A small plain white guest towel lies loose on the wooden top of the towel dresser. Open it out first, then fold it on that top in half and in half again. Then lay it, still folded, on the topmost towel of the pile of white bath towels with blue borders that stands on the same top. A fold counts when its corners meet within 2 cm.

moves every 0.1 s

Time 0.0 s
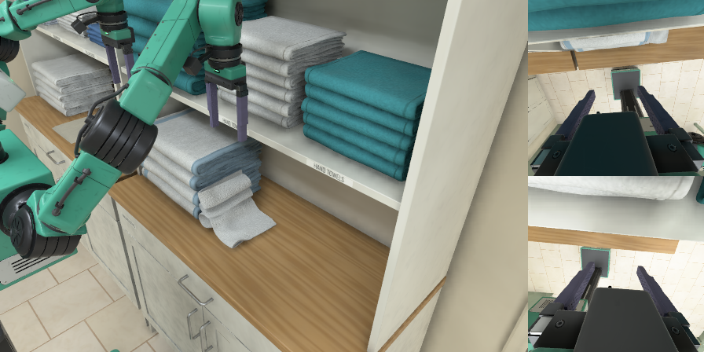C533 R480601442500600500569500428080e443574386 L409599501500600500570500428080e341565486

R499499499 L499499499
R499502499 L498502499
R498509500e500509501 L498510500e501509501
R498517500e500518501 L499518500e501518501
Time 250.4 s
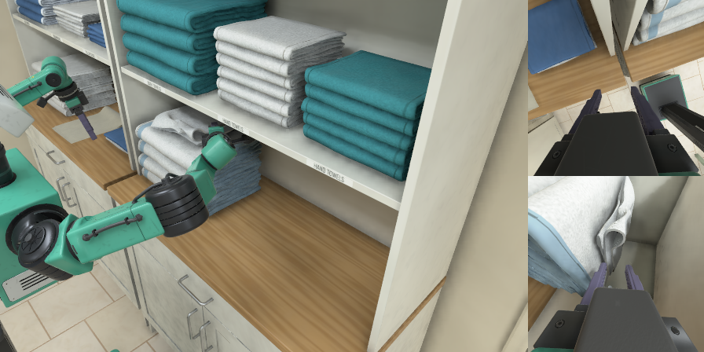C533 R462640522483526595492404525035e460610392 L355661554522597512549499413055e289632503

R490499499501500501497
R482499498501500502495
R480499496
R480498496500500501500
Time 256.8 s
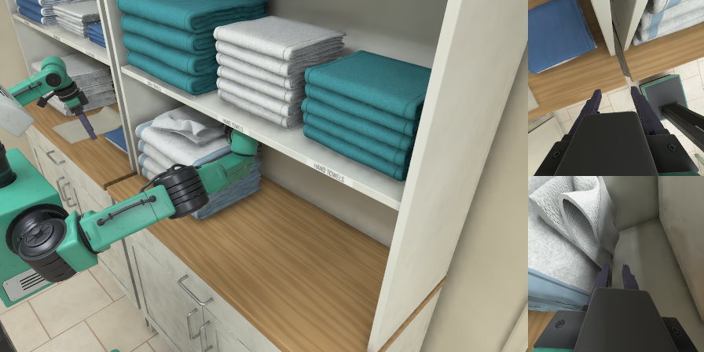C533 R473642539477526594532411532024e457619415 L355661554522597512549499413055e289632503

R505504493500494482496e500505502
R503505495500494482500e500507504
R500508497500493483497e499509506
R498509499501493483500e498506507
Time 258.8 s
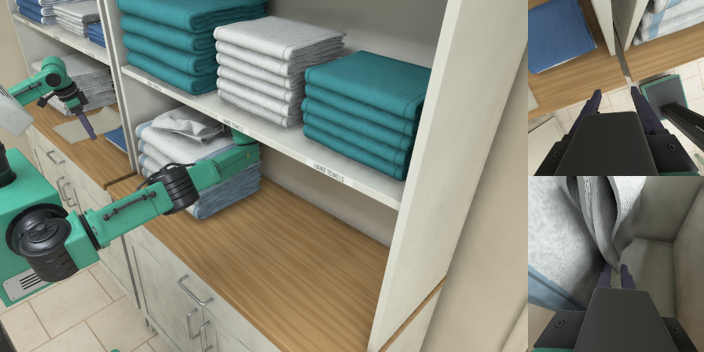C533 R471645548475534591491406533017e450628428 L355661555522597512549499413055e289632503

hold
hold
hold
hold
R498499497
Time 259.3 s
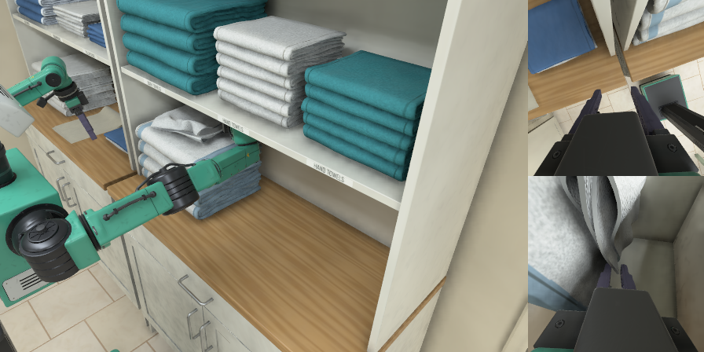C533 R471645548475534591491406533017e450628428 L355661555522597512549499413055e289632503

hold
hold
hold
R499500497500500500492
R499502497500500500492
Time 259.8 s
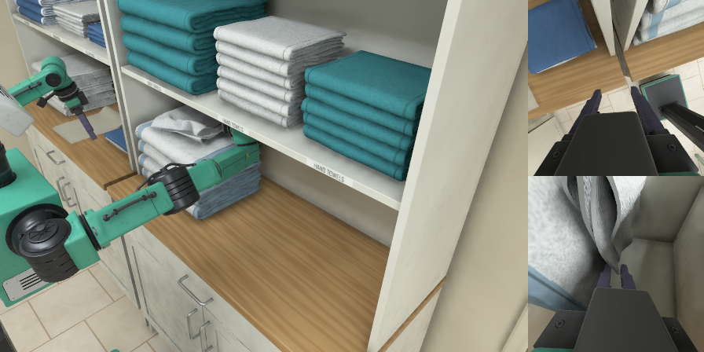C533 R470645547475534591491406533017e450627428 L355661555522597512549499413055e289632503

R500502497500500500492
R500502497500500500495
R499501497
hold
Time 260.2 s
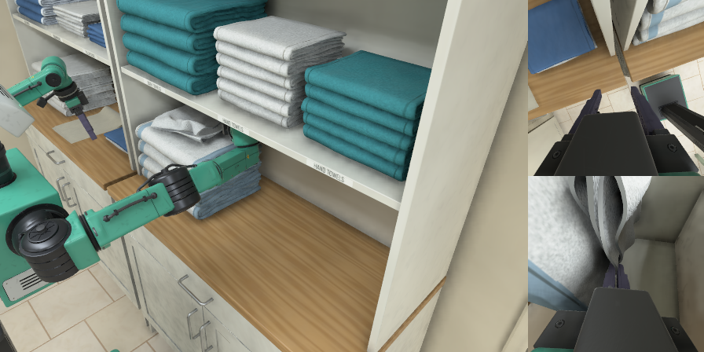C533 R471646547475534591491406533003e451628427 L355661555522597512549499413055e289632503

hold
R500500498
R501500499500502500500
R502500501500503500500
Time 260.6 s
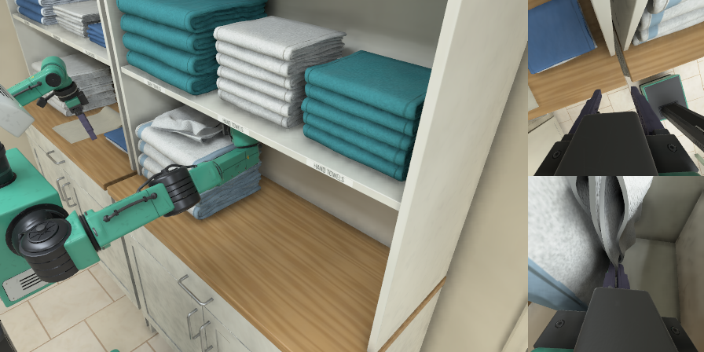C533 R471646547476535591491406533003e451628427 L355661555522597512549499413055e289632503

R503500501500504500500
R503501501500504500500
R504500501501504500500
R503500501501504500500
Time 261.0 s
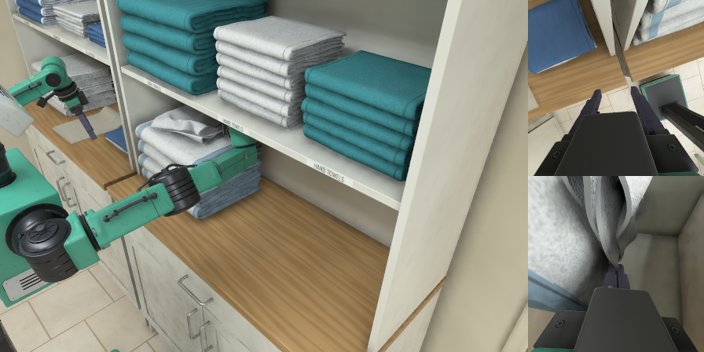C533 R472647549481534592493406534003e451628427 L355661555522597512549499413055e289632503

R502500500500503500500
hold
hold
hold
R499498498500500500513
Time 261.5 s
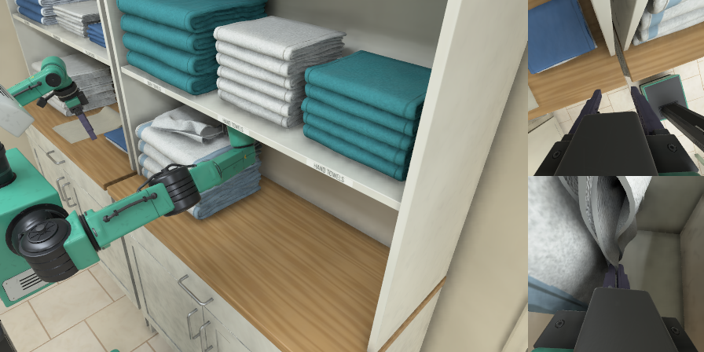C533 R473647549484534592494406534003e451627427 L355661555522597512549499413055e289632503

R499498498500500500517
R500498498
R500501497
R503500495
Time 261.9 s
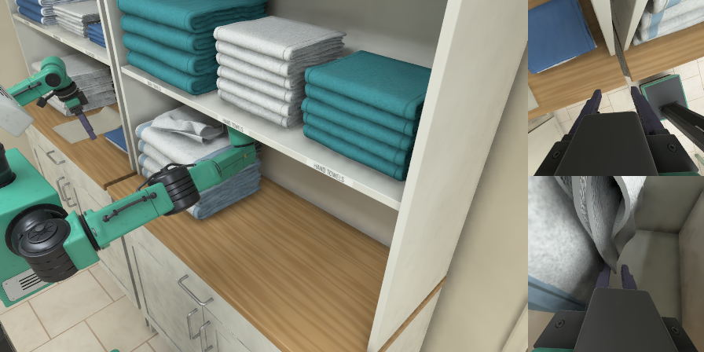C533 R473646549484534593494406534020e451627427 L355661554522597512549499413055e289632503

R506499492
R507497489501500500500
R506496487
R506496484502500501500
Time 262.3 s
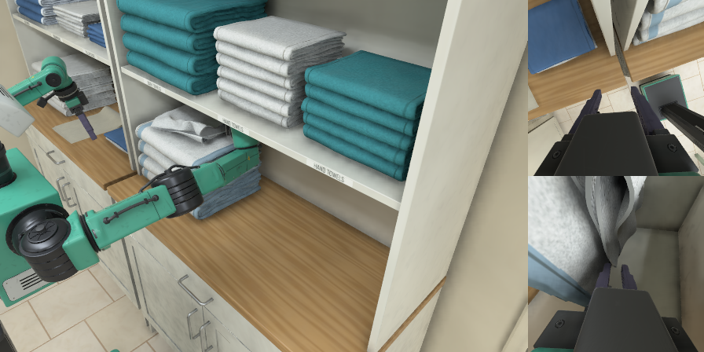C533 R476646546484534593494406533020e453626423 L355661555522597511549499413055e289632503

R506496483502500501503
R503495483503501504500
R499492485503502508506
R495490486503503511500
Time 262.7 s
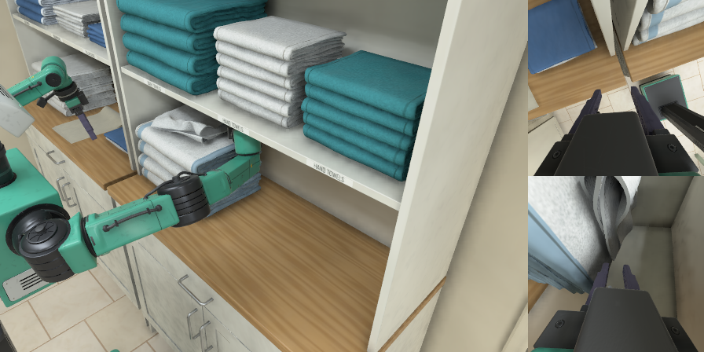C533 R477644540484529594500405530026e458625415 L355661555522597511549499413055e289632503

R492489487503503512500
R494493491503502509500
R498497496
hold
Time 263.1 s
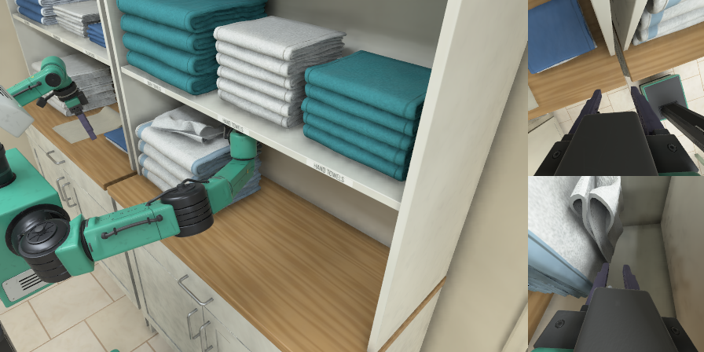C533 R475641536483524596513404526026e461626409 L355661554522597512549499413055e289632503

hold
hold
hold
R497499502500498496500
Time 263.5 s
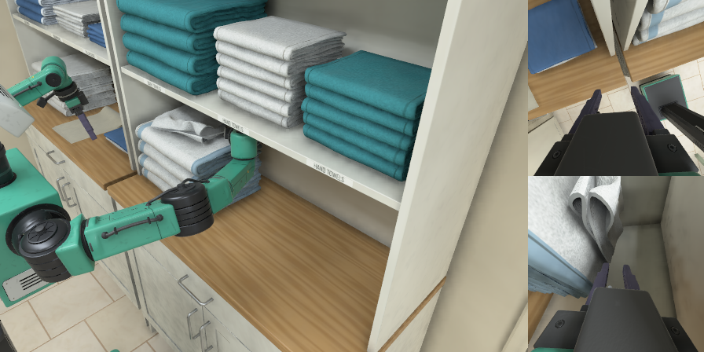C533 R475641537483524596512404526026e461626409 L355661554522597512549499413055e289632503

R494500507500497492496
R491500510500497491500
R492500510500497491494
R493500509500497491500
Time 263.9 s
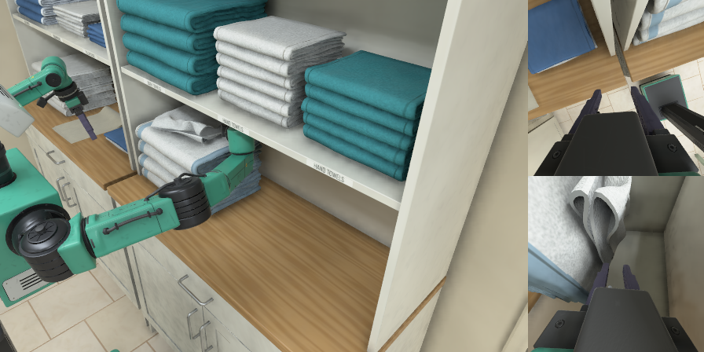C533 R472641541482527595498404527026e459626414 L355661555522597512549499413055e289632503

R493500508500497491500
R495500504
hold
hold
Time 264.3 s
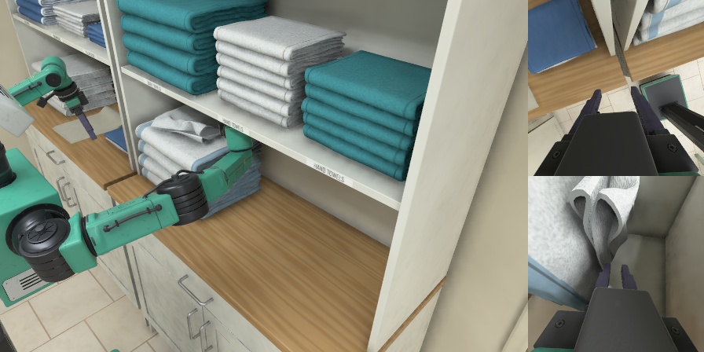C533 R471642543481528594492404527020e457626417 L355661555522597512549499413055e289632503

hold
hold
hold
R498500503500499500500
R497500507499498501500
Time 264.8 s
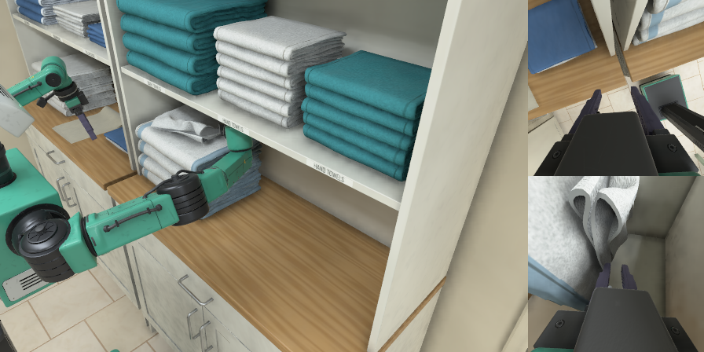C533 R470642544481528594491404527020e457626418 L355661554522597512549499413055e289632503

R497500508499498502500
R497501508499499502500
R497504506498500501500
R498506504498500500500
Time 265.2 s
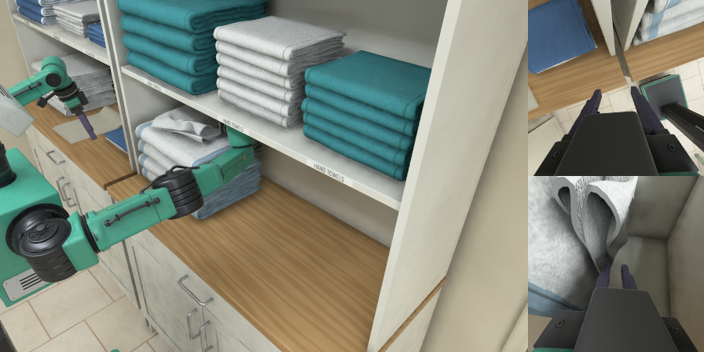C533 R469643548478530593493405529020e453627424 L355661555522597512549499413055e289632503

R498504503
R497502504
R496501505
R496501506
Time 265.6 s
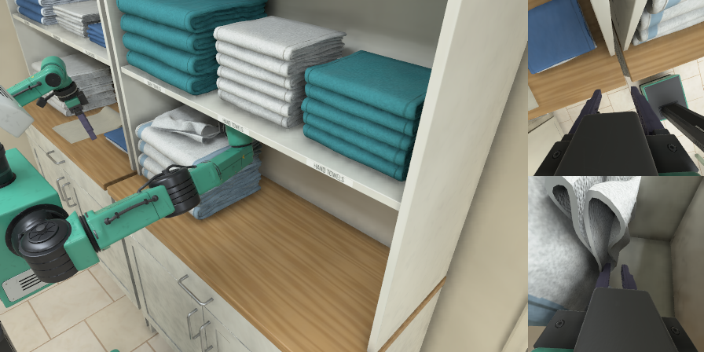C533 R468644550478530593493405530020e450628427 L355661554522597512549499413055e289632503

R496499505
R496497504
R497496503502500500500
R497495502
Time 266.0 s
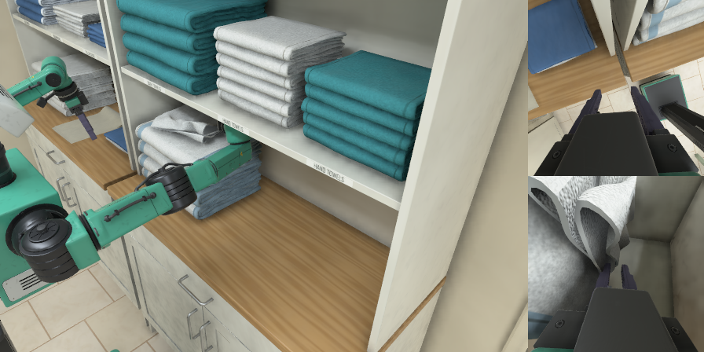C533 R467643553478530593493405529020e448629430 L355661555522597512549499413055e289632503

R497494502502500501500
R496494502502500501500
hold
hold
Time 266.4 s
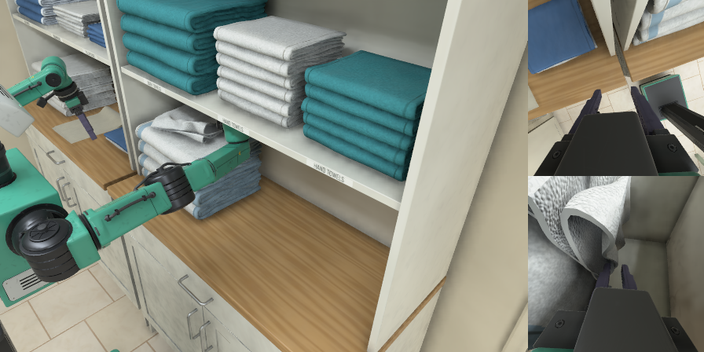C533 R466642554478528593494404527020e447630432 L355661555522597512549499413055e289632503

R500498498
hold
hold
hold
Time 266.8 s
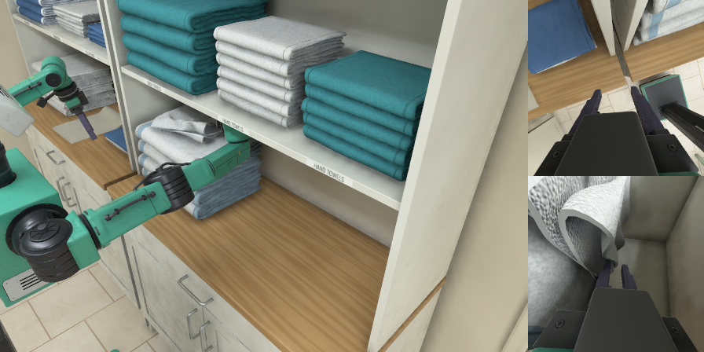C533 R466642554478528593494404527020e446630432 L355661555522597512549499413055e289632503

hold
R501499494501501500500
R501498491502502500500
R499496489503503501500
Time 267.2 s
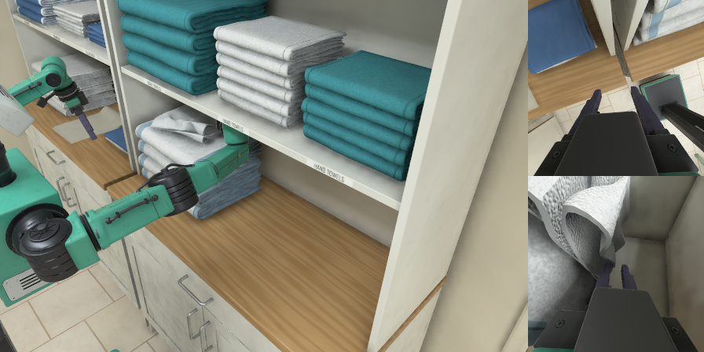C533 R467641553480526594495403525020e450629428 L355661555522597511549499413055e289632503

R498494490504502501500
R498496494503501500500
R499498497
hold
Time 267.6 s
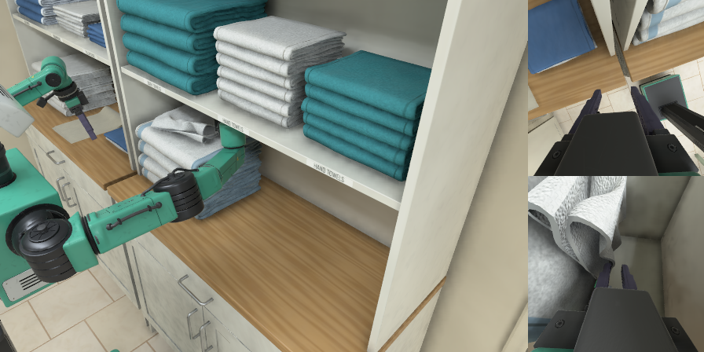C533 R466640551481523596495403522020e453629424 L355661555522597512549499413055e289632503

hold
hold
hold
R498500500
R496501503
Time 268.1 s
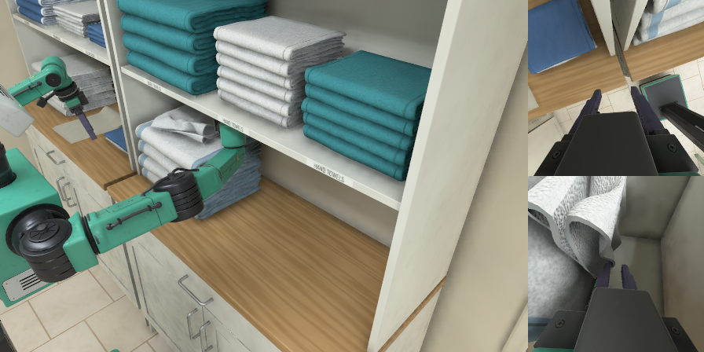C533 R466640551481523596495403522020e453629424 L355661554522597512549499413055e289632503

R495502505
R496501505
R496500504
R495498503
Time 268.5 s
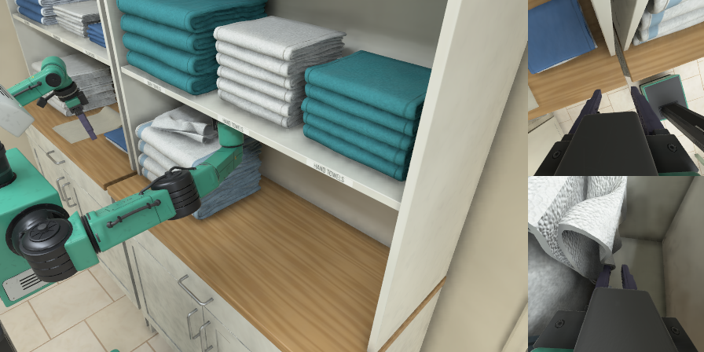C533 R464641554481523595495403522020e451630427 L355661555522597512549499413055e289632503

R496497502
R497495502
R497493502501500500500
R497492501502500501500
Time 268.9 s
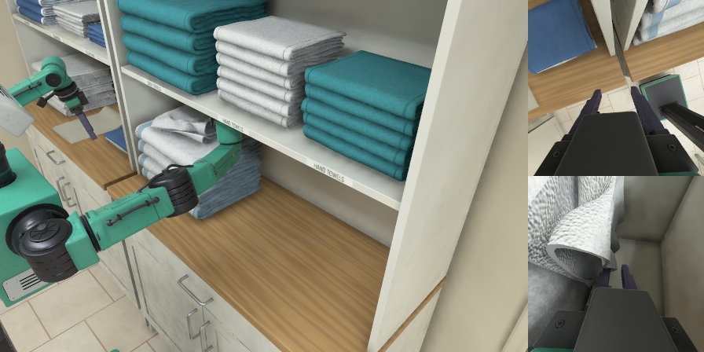C533 R463640556481523596495403522020e450629429 L355661555522597512549499413055e289632503

R497493501503500501500
R496494503
R496496504502501500500
R495497504501502500500
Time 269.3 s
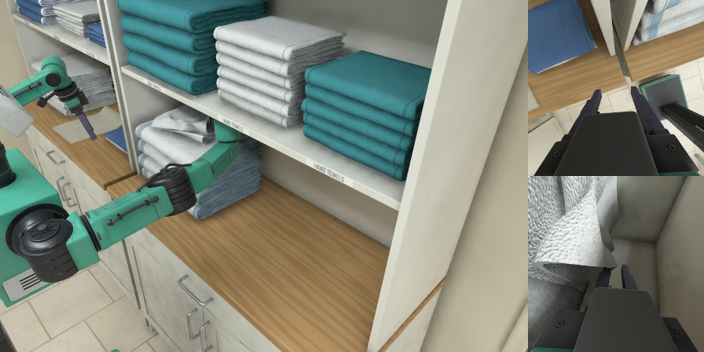C533 R461637558481519596496402519020e448630430 L355661555522597512549499413055e289632503

R497498502
hold
R500499498
hold
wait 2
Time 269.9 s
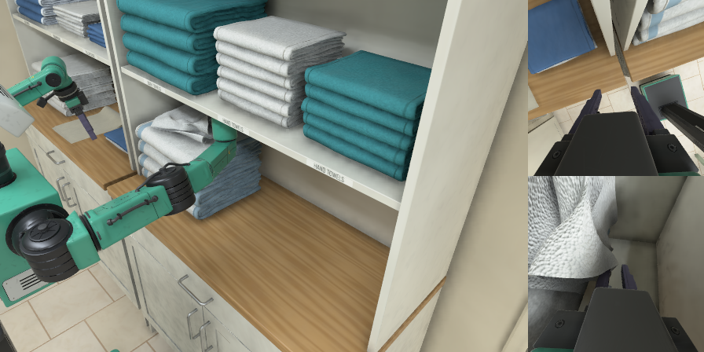C533 R461637559482519597497402519020e448630431 L355661555522597512549499413055e289632503

R498500498502499493500
R498500498503498487500
R498499497503497484503
R497499497503497484500
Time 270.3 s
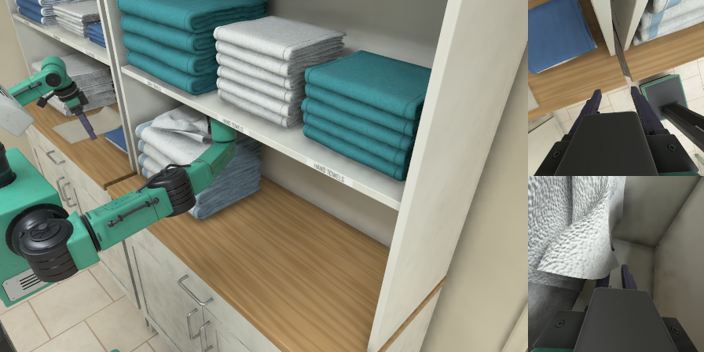C533 R460637559483519597481403516020e448631430 L355661555522597512549499413055e289632503

R497499498504497484500
R498499498504497485500
R498499498503497485500
R498499497503497485489
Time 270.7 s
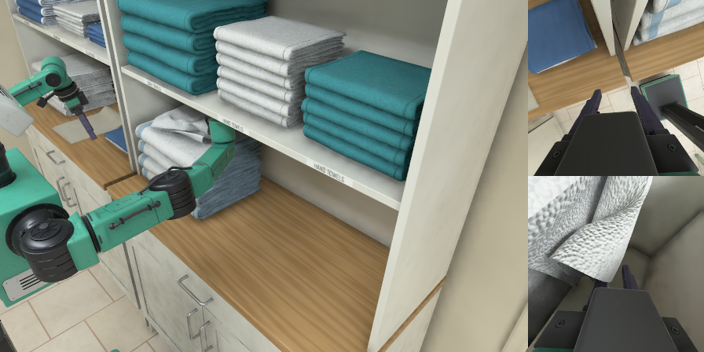C533 R459637559483518597459409510023e449632430 L355661555522597512549499413055e289632503

R499500498501498490500
R500503498498499496485
R500503499497500499500
R500503499497500500495
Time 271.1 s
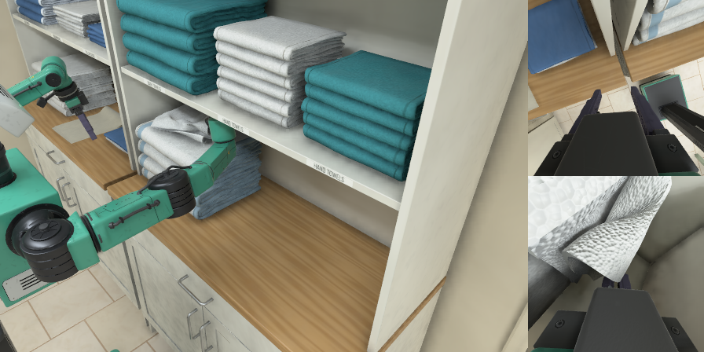C533 R459639559483521596450414510006e448631430 L355661555522597512549499413055e289632503

R500503498497500500500
R500502498497500500500
R501501498
R500501498
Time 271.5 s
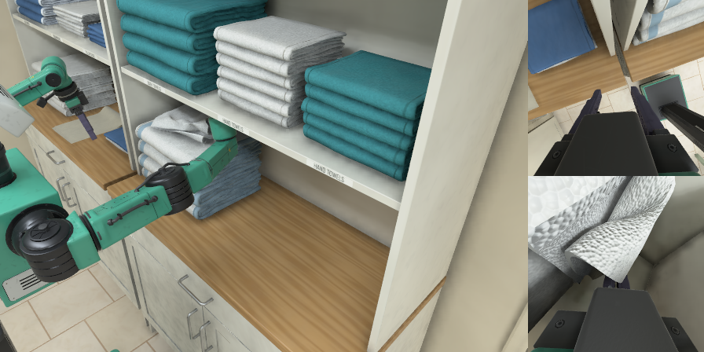C533 R460640559483524595450414513003e447631432 L355661555522597512549499413055e289632503

R499501498499500499500
R500501498498500499500
hold
hold
